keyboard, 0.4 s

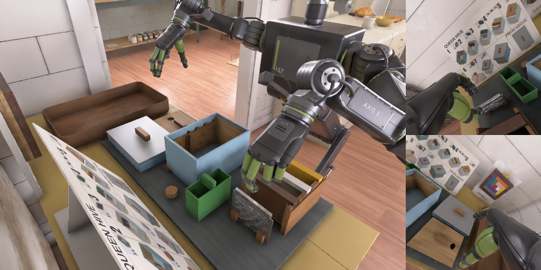R -105 310 831, 0 100 0, -75 0 -66, 96, tips 15 -12 123, 23 106 124, 6 106 125, -10 40 66, -21 39 60. L 117 371 375, -3 100 -3, 75 5 66, 34, tips 15 -21 125, 24 -69 126, 6 -70 125, -10 -40 66, -21 -39 60. Base. Camera 549, 0 57 82, 100 0 0

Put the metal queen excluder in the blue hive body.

L> a5 f36 s1 x13 thumb 0 -7 -1 index -1 6 -1 middle 0 4 -1 ring 0 0 -1 little 0 0 -1
